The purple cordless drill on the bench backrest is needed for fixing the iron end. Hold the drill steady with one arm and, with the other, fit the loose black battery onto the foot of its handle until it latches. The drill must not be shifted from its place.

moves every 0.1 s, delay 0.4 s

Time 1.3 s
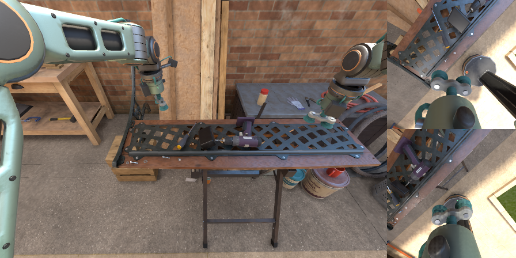C544 R593583342498600506588504453040e553499280 L469589371512599503548497412040e440511295

hold
R500502500 L500502500
R500507500e500507500 L500507500e500507500
R500513500e500514499 L500514500e500514500
R500519500e500519499 L500519500e500519500
R500524500e500521502 L500523500e500521501
R500526500e499523503 L500526500e500522501
R500522500e499522501 L500523500e500521501
R500520500e500521500 L500521500e500521500
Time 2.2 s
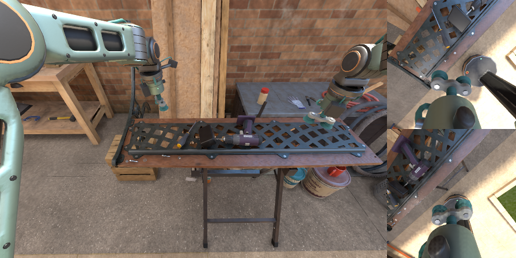C544 R593583342498600506588504453040e553499280 L469589371512599503547497412040e440511295

R500520499e500521499 L500520499e500521500
R500521499e500521499 L500520499e500521500
R500520500e500521500 L500520500e500521500
R500520500e500521500 L500520500e500521500
R500521500e500521500 L500521500e500521500
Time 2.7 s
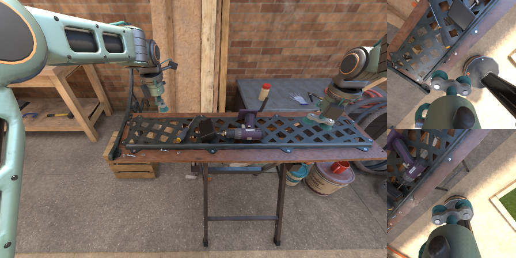C544 R593584342498600506588504453040e553499281 L469590371512599503547497412040e440511296

R500520500e500520500 L500520500e500520500
R500519500e500520500 L500519500e500520500
R500520500e500520500 L500520500e500520500
R500518500e500519499 L500518500e500519499
R500513500e501518496 L500513500e500518498
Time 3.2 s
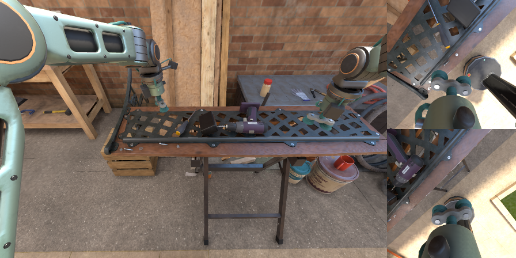C544 R593584341498600506588504453040e553498281 L469590371512599503547497412040e440510296

R500506500 L500506500
L500501499
hold
hold
hold
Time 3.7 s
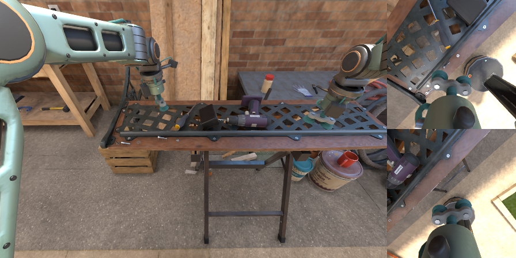C545 R593582342498600506588504453040e553498280 L469588371512599503547497412040e440511295

L510500506501503498500
L521500512502506495500
L531501518502508493500
L536503521502510491500
L539507523503511490500
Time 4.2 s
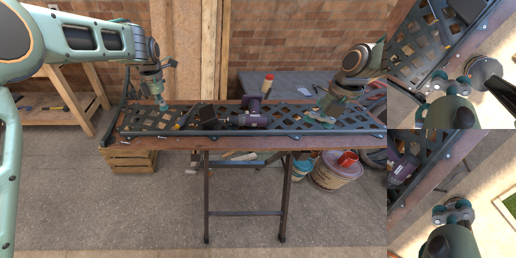C544 R593583342498600506588504453040e553499280 L471589372513599503546497411040e441512296

L539511523504511490500
L538516522505510491500
L536520521505510491500
L535522520505509491500
L533524519505509492500
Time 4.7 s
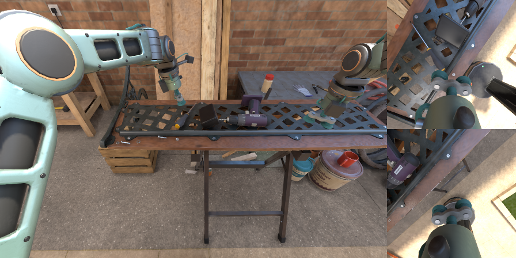C544 R593583342498600506588504453040e553499280 L490591383528596503529495404040e445524306

L528522516505507493500
L521518512504505494500
L512510506502503497500
L504503502
hold
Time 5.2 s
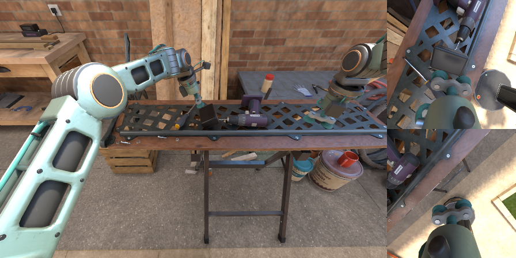C544 R593583342498600506588504453040e553499280 L507602393542590505512500401040e453544315

hold
R495499500499503504500 L501510501500500499460
R489499501497506508500 L503519501
R485499502496508511500 L505523501
R483498503495509514500 L505522501500501500500
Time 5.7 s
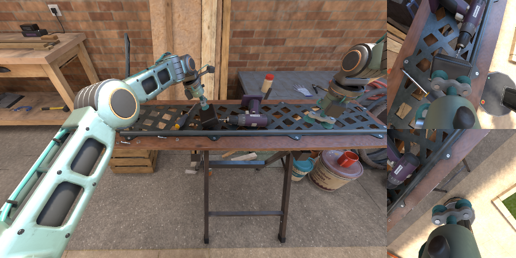C544 R593583342498600506588504453040e553499280 L510605395545589505510501400040e455549317

R481497502495510515500 L504518501
R481498502495511515500 L504513501
R481498502495511515500 L503509501
R481497503494510516500 L503507500
R481497503494510516500 L502504500
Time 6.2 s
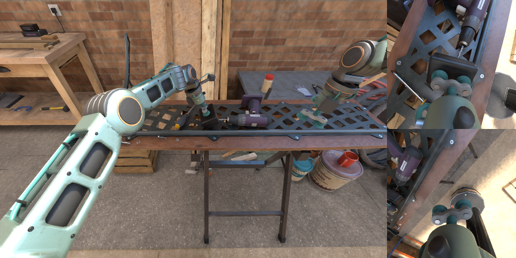C544 R585582343478598500578518439040e567498278 L512615395546589505509501400000e456557318

R481499503493510515500
R481499503492509515500 L502504500
R481498503492509515500 L502503500
R482498503491509515500 L502498500
R482498503490508515500 L501492500
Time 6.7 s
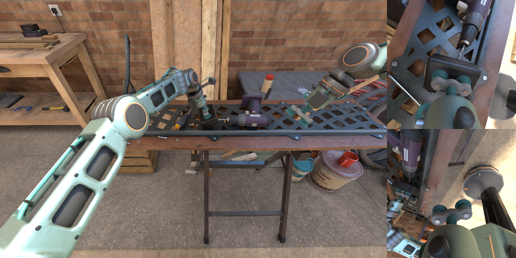C544 R574581344452588497558529423040e586501277 L513618396546589505509500400000e458559319

R482498503490508515500 L500484500
R481497502490508515500 L498477499
R481497501490507514500 L497474498
R480498502489506514500 L497473498500499499500
R481498503488506514500 L496472495499498498500
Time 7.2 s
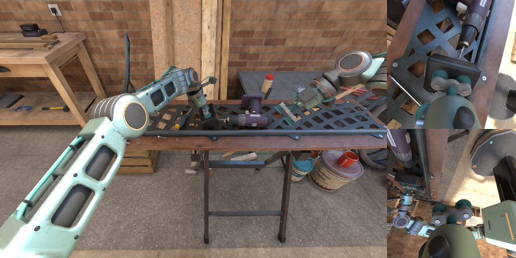C545 R564580346429570492537527411040e603511278 L513615395546589505509501400000e457557318

R482498503488506514500 L495472491498496496500
R481497502488505515500 L492470485498494494500
R480497502488504514500 L490469480497493492500
R481498502487504514500 L489470476496492490500
R481498502487503514500 L488472474495491489500e460467485
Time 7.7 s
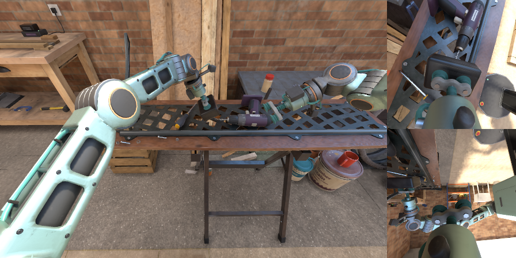C544 R554579347413548489520514403040e615525282 L511601393548588505512499401000e453546316

R481498502487502514500 L488473473495491489500
R482498503487502514500 L489473472494491489500
R482498502487501514500 L489474473494492488500
R481498502487501514500 L489475474494492488500
R481499503486500514500 L489476474494492488500
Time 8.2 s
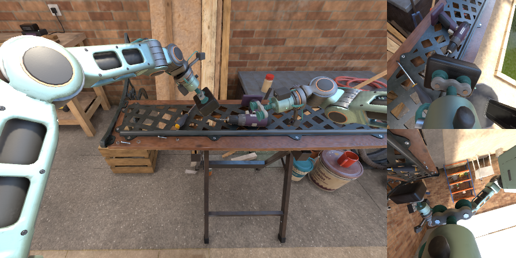C544 R543577349403522486513495401040e621540289 L506586381562578508526489404000e433527308

R481498502486499514500 L489477473493492489500
R481498502486498514500 L490478473493493489500
R481498502486498514500 L490478473493493488500
R482499502487497513500 L490480475493494489500
R481498502487497514500 L490481476493495490500
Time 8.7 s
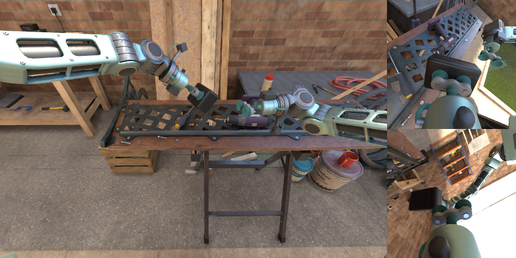C544 R534577350401496485516476404040e621553295 L501574368574566511536474410000e416521302

R481498503487496514500 L492483479494495491500
R484499503487496514500 L496488484495496492500
R489500502489497512500 L501493491
R495501501491498510500
R503502501495499506500 L510501499500500501500
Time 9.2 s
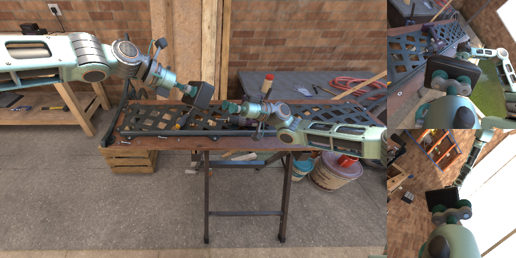C544 R523575352407466484531457415040e616572305 L496563354585551513540454420000e397521291

hold
hold
hold
R501505500497501504500 L503502503497500503500
R488507500493501506500 L491504505493501505500
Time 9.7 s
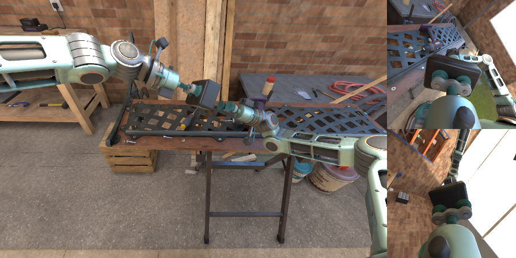C544 R526575352413453486539450422040e624582306 L503562351587547513539450422000e409521292

R475509499489501507500 L479506506490502507500
R466509498488502508500e466506521 L472506506488502508500
R461509496487503508500e464511520 L467506506487502508500
R460509496487503508500 L465506505487502508500
R460510496487503507500 L464506505487502508500
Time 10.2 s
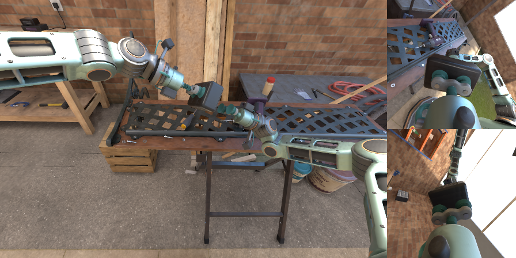C544 R521578351416446492541447426040e619586307 L500564352584554507541447426000e409521293

R460510496487502507500 L464506505487502508500
R461510496487502508500 L465506505487502509500
R461510496486503508500 L466507505487502509500
R463510496486503508500 L467507504487502508500
R465510495487503507500 L468507504487502508500
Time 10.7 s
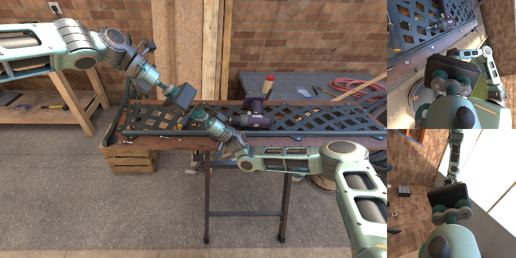C544 R496582349425434510547437438040e598595314 L479567355573567489548438438000e400521292

R469509496489503506500 L472506503489502507500
R476507497492502505500 L478504502492502506500
R486504498495501503500 L486501501495501503500
hold
hold
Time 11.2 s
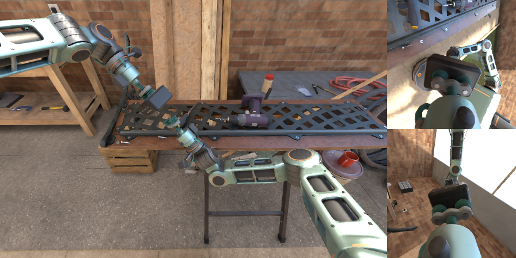C544 R475587347436429529554432451040e575607316 L461570357562573471556433451000e400521295

L501499499
hold
hold
R492490503500500501460
R486481507500501502500
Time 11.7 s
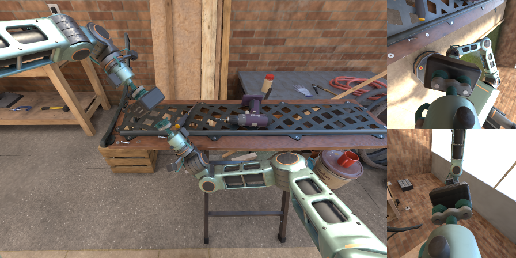C544 R471588347439428533555431453040e571610316 L458571358559573467557433453000e401522296

R486481507
R489486505
R493490503
R496493502
R498496501
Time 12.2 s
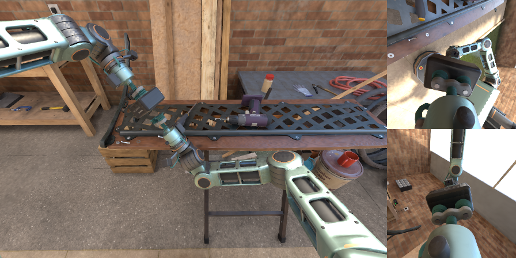C544 R467582350440427534556432453000e566608317 L458571358559573467557433453000e401522296

hold
R501500500499500500500
hold
hold
L500499499501500500530
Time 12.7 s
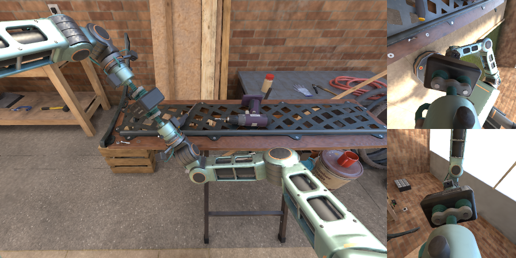C544 R464579351440427534556432453000e564606318 L458571357559573467557433453000e401522296

hold
hold
hold
L500500500
hold
hold
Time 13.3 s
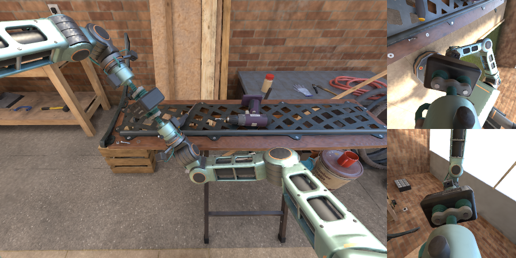C544 R464580351440428534556431453000e564606318 L458571357559574467557433453040e401521296

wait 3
L499498500
L497496501
R501500499 L495494502
R503503497 L493492503
R514505502497500501500 L493491504
R529505513491500503500e526505495 L495491505501501500500
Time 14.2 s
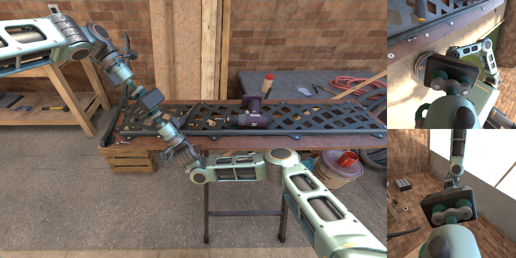C544 R464579351440428534556431453000e564606318 L457570358559574467557433453040e401521296

R542502522486500504500e536503494 L501493507503501499500
R547500527483500505500 L509495511505502498500
R547498529482500505500 L517500512507503497500
R546499529482500505500 L525506512509503496500
R547499529482500506500 L530511511510502496500
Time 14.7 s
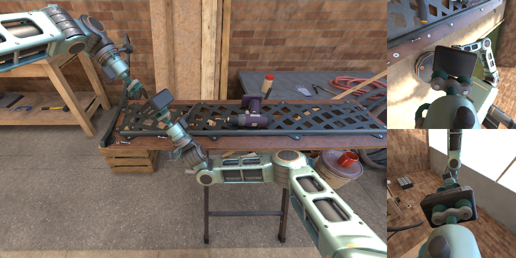C544 R475582356442431543558428462000e574608316 L455566361559574468557434451040e402521296

R547499529483501507500 L532513511511502495500
R546499529483502507500 L532514511511503495500
R546500529483502507500 L532514511512503496500
R546501529484502508500e530490486 L532514511512503496500
R547501529484503508500e529489485 L534514511512503496500
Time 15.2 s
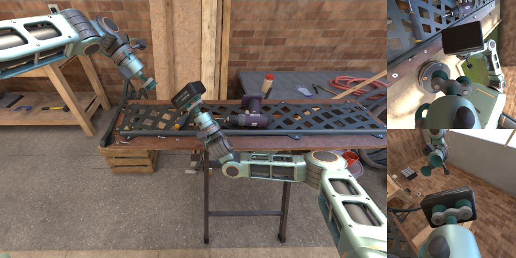C544 R501582371449444565566426487000e595602311 L468570367563574477549439438040e407524301

R547501529484503508500e526488486 L533515512511502497500
R547501529484504509500e524487486 L532515511511502497500
R547502529484504509500e521487487 L531515511511503497500
R547502529484505510500 L532515511512503497500
R546504529485505510500 L532516511512502497500
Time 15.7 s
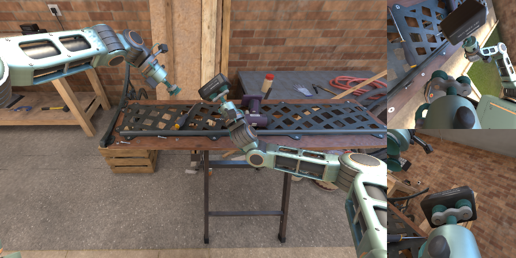C544 R524583386458458581575434505000e607597306 L485577373567573487542449425040e413527305

R546504528485506510500 L532516511512502497500e522508507
R547504529485506510500 L532517511512502498500
R547504529486506511500 L531516511511502498500
R547505529486507511500 L531516511511502498500
R546506529486508511500 L531518511512503499500
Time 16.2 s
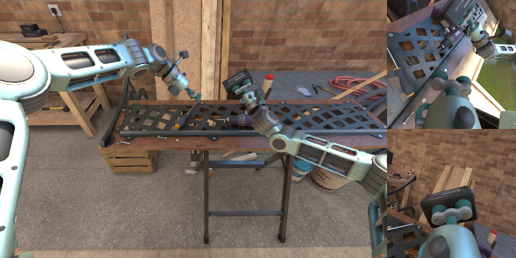C544 R552585403473480594587454515000e620589298 L504586379570571500535465413040e426533311

R545506528487508511500 L531518511512502499500
R545506528488509511500e493496508 L531517510511502499500
R546507529488510511500e489497511 L529518510511502499500
R545508529488510511500e485496514 L527518510510502499500
R542511527489509510500 L524519508508501499500
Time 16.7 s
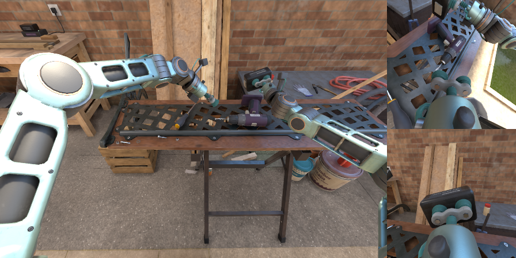C544 R577589419487501599596476513000e621584297 L521595385572568511530483406040e439539315

R535518525490508509500 L520519506506500499500
R522527518492507507500 L516519505504500500500
R503535508 L513518504503500500500
R492536502499501501500 L511517503
R490530499 L508514502
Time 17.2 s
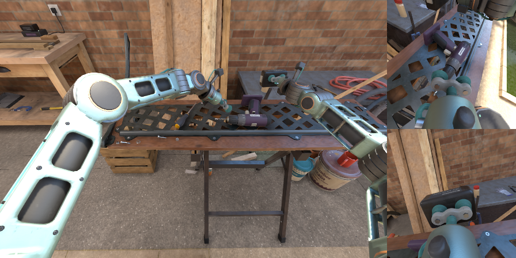C544 R601595434502521598600497499000e613583305 L535605390574565519527497404040e451550317

R492519499 L504510501
R495508499
L500500499
hold
hold
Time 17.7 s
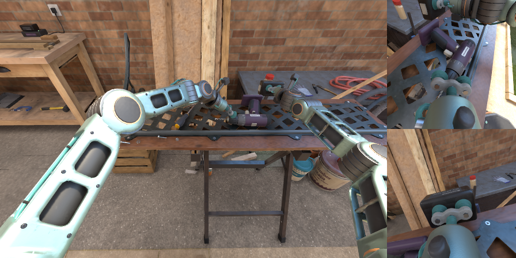C544 R600611435504525597600500495000e608589307 L540614392574565521527500404040e456558318

hold
hold
R500498500
hold
R500498499
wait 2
R498504498 L503504501
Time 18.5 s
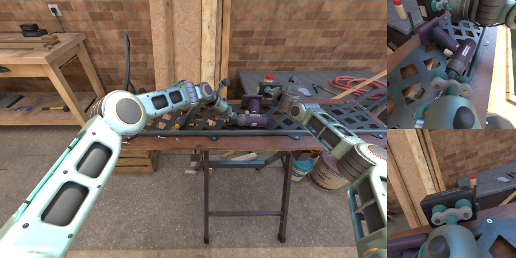C544 R600611436504525597600500495000e608589307 L540614392574564521527500404040e456558318

R496509497 L507509503
R495512496 L508512504500501500500
R495511496499500501500 L507510503
R496508496 L505508501
R497506497 L502504501
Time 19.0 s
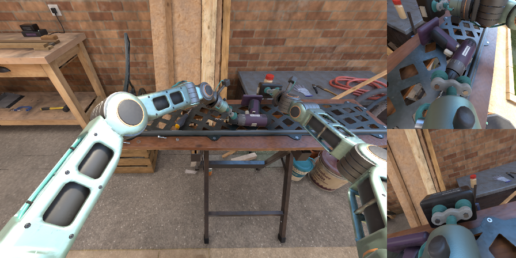C544 R599613435504525597600500495000e609590307 L541616392574565521527500404040e458560318

R498505498 L501504501
R498504499 L502504501
R499504499 L502505500
R499504499 L502505500
hold
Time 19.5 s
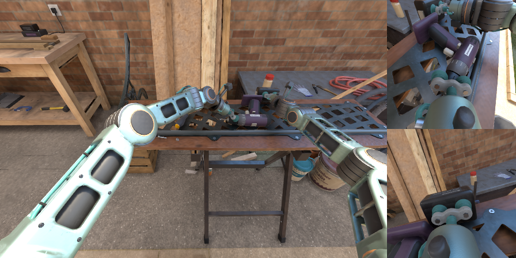C544 R597618433504526596600501495000e609593306 L544620393574564520526500404040e462566318

hold
hold
R500503500499499501530
hold
R500502500499500502500
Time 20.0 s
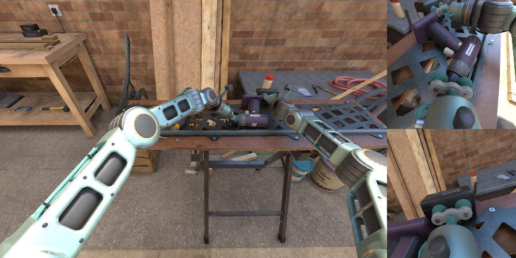C544 R597619433505525597600500495000e609593306 L544621394574564520527500404040e463568318

hold
hold
hold
hold
hold
hold
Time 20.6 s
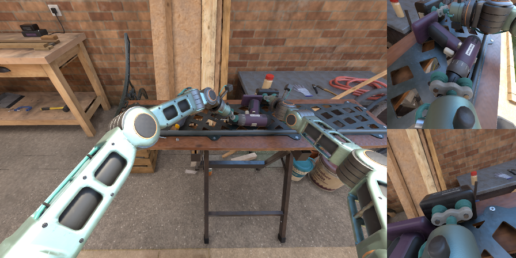C544 R597620433504525597600501496040e609593306 L544621394574564520527500404040e463568318

hold
R500500497
R501498492
R502490492496500500500
R501478496490500500500 L501503500
R499472502485501500500 L501504500
R498474508482501500500 L501505500
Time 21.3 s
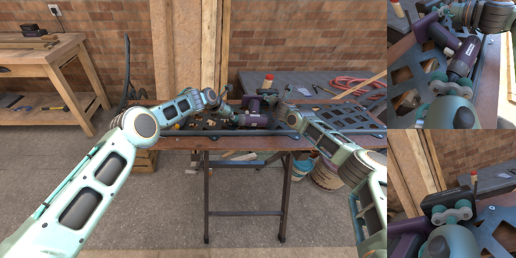C544 R597619431504525597600501496040e611593304 L544621394574564520527500404040e463568318

R498483513483500500500 L501505500
R498497516485500500500 L501505500
R497508516488500501500 L501505500
R496516513492501501500 L502505500
R499512509 L502506500
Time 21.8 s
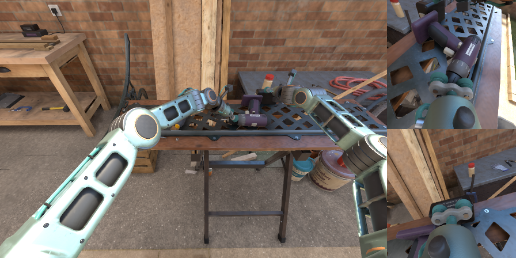C544 R597608433504548588600500495040e605579311 L545621394574564520527500404040e463569318

R501507506e463500509
R502507505e482506504
R501511505e495509501
R498512505
R493511504e504503499
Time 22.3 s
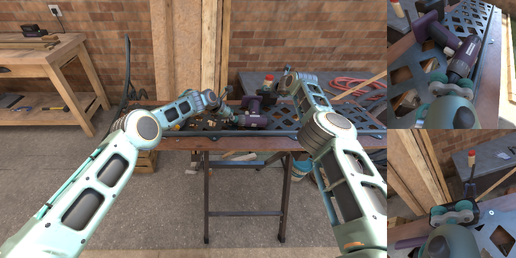C544 R596611439504557582600501495040e578574322 L545622394574564521527500404040e464570318

R486510503e512496498
R482510503e512494497
R482510502 L502506501
R482510502
R482510502
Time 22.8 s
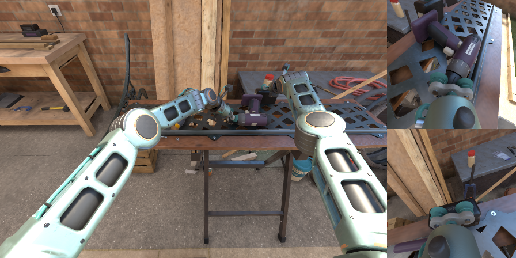C544 R594611440505558581600501494040e578574322 L545622394574564521527500404040e464569319

R483510502
R484510501
R489509499
R492509496
R495509495
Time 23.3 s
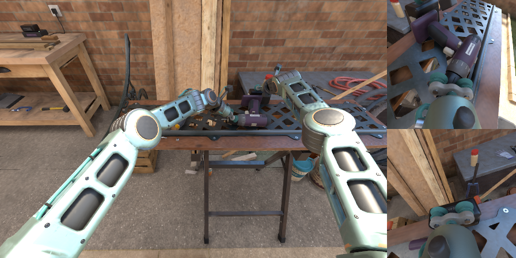C544 R586611440505558581600501494040e580572322 L545622394574564521527500404040e464569319

R495509495
hold
R496510500
hold
hold
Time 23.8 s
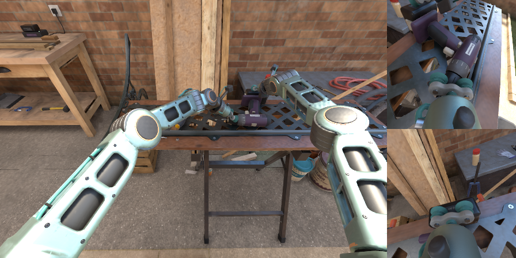C544 R582611438505558581600501493040e586569320 L545622394574564521527500404040e464569319

R497509499 L501507501
R496509497 L500507501
R495509498 L500508500
R494509499 L500508501
R494509500 L499508501
